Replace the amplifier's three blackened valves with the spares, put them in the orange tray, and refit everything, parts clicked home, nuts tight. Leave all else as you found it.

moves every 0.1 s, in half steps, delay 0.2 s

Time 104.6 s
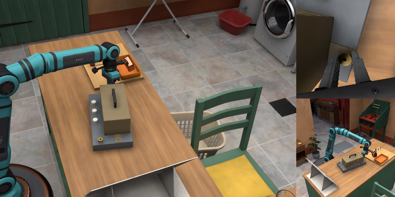C542 R465813603505597474427521565023

R499496498493370534500
R499496498495370534500
R499496498495368534500
R501496496494368536500
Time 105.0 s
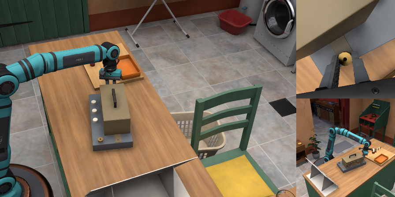C542 R465812603505597475401501484022

R501496496492368537500
R501496496492370537500
R501496497491370535500
R501496497491370535500
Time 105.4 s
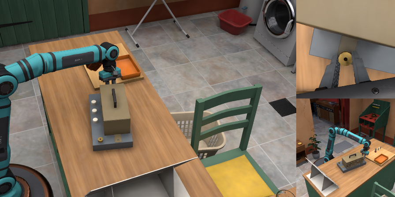C542 R465812603505597476435485426023

R501496497492382530500
R501496497492420520500
hold
hold
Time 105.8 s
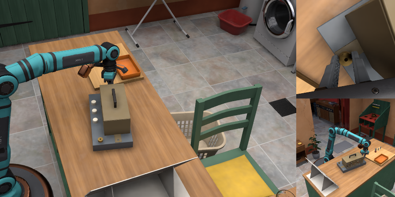C542 R465812603504597475510475404023

R501498497500498500500
hold
hold
R501498497499508498515
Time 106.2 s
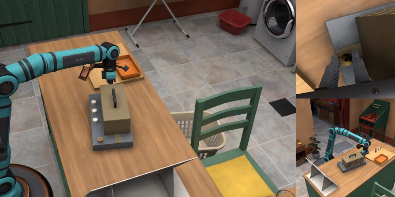C542 R465812603504597475515474405023

R502498499500522494510
R502498499503558484500
R498498501504592475500
R497496499506618468500
R499498498507628466500
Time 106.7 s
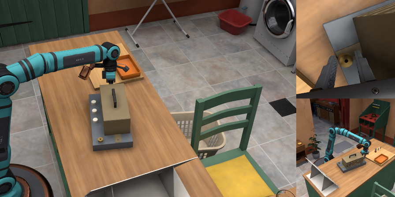C542 R465812603504597474487475404033

R499498498506632464500
R499498498506632464500
R497496499507632466500
R497496499507630466500
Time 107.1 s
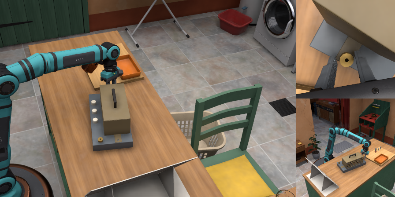C542 R465812603504596474427485433033

R497498499507630466500
R497498499506630464500
R497498499506632464500
R499498496506632464500
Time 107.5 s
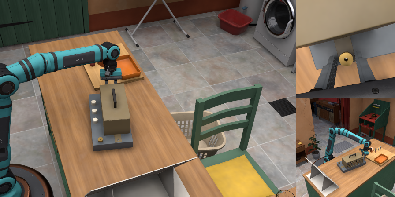C542 R465812603504597474400505504033

R499498498506630464500
R499498498506630464500
R498498501506630464500
R498498501506630464500
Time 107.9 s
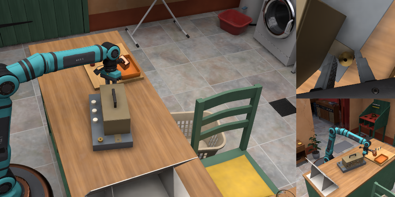C542 R465812603504597474443523579033

R498498501506630464500
R498496501505632465500
R497496499505624466500
R499496498504590475500
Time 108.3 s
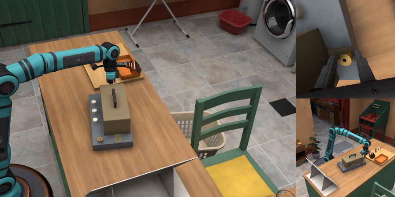C542 R465812603505597475509525596033

R499498498502550487485
R499498498499508498500
R500498500498474507500
R500498500498434518500
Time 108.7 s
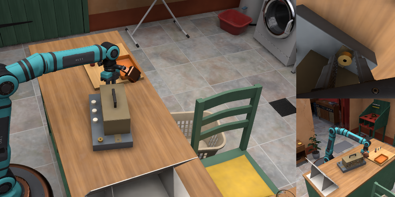C542 R465812603505597475557518580023

R500498500496404525494
R500498500493384530500
R500498500494378532500
R502498499492376532500
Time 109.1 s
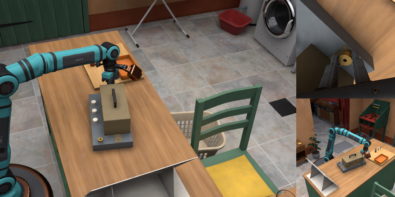C542 R465812603505597475522524595023

R502498499495376534500
R501496497495376534500
R501496497495376534500
R499496498495374534500
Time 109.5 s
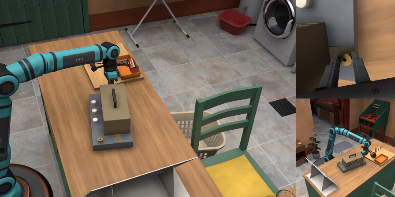C542 R465812603504597474442523578023

R499498498495374534500
R499496498495376534500
R501498496495386529500
R501498496496420520500
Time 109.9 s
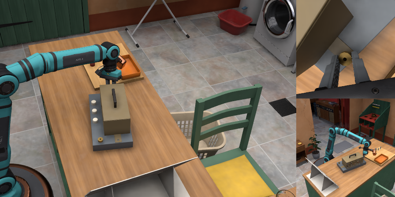C542 R465812603504597474404511526023

hold
hold
hold
hold
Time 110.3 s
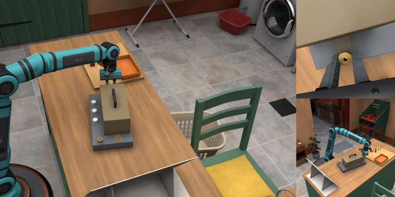C542 R465812603504597475401500484022

R501488496
R501480496
R501480496
R499486498
hold
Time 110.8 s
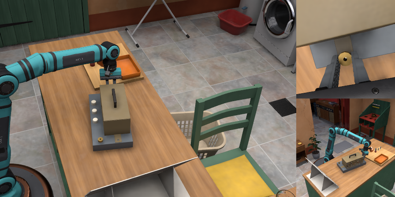C542 R465810603505597475401500483022

hold
hold
hold
R476496491
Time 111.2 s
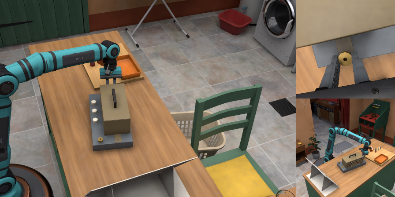C542 R465810603505597475401500483022

R452496485
R430494480
R418492478
R419500480
R426508481
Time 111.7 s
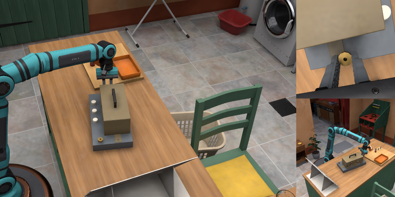C542 R456809601505597475401501483022

R449520486
R470526492
R486522496
hold
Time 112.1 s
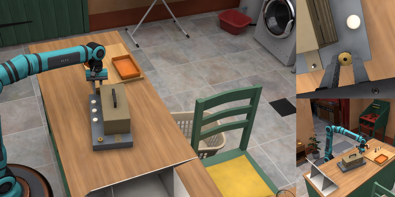C542 R446812598505597474401501483022

hold
hold
R499498498500500500514
hold
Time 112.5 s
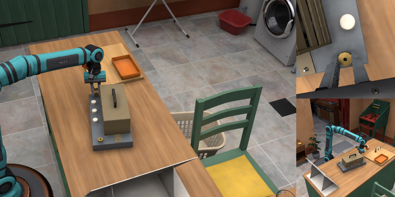C542 R445814598505597475401500483022

hold
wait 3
R498472505
R496442512
R495400521
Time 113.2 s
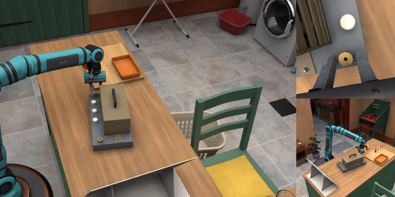C542 R446814598505597474401500483036

R498374520
R513358500504500501500
R533360472507500502504
R555384432514500504500
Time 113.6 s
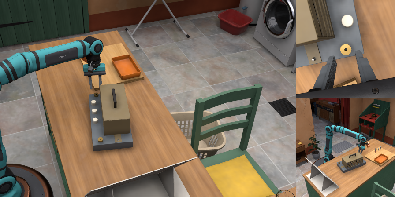C542 R445798601505597475401500483036

R571414401520500504500
R583446378523500505500
R587464368523500505500
R588476370523500505500
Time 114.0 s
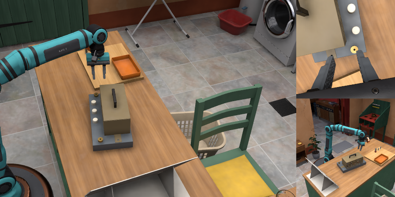C542 R456778588502599486402500483040

R581484379522500503500
R563496402517500500500
R543510428
R522512460
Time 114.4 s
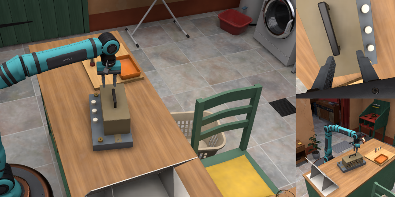C542 R469776569500600498402499482040

hold
R501500496
hold
hold
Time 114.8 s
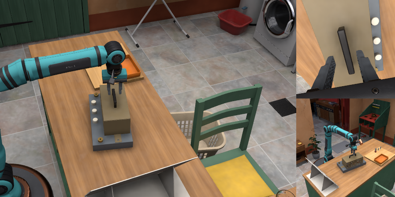C542 R473777562500600500402500482040

hold
hold
R496498501
hold
R496498501
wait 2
R496514501500498500503
R494532500500498500495
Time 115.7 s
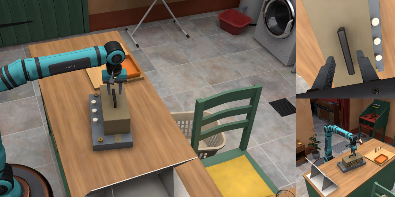C542 R473777562500600500402500483040

R494546500
R492546501
R494532502
hold
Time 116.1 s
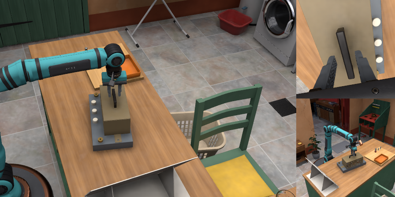C542 R473783563500600500402500482035

hold
R497498499
hold
hold
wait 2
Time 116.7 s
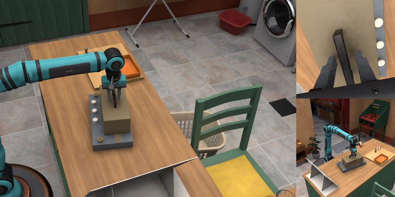C542 R472786563500600500402500482035

R498498501500500500465
hold
hold
hold
hold
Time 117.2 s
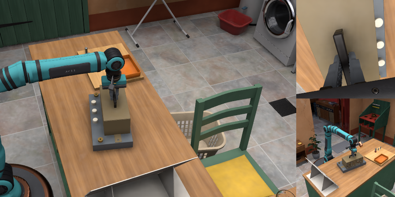C542 R472786563500600500402500482013

hold
R496492499
R496482499
R496462499
R497438499
R497420499
R497406499
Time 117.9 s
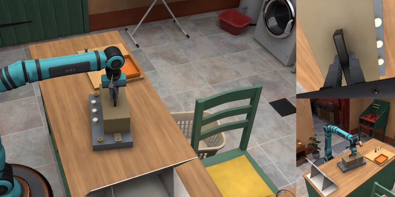C542 R472780563500600500402500482013

R496406499
R496416499
R497440499
R498464501
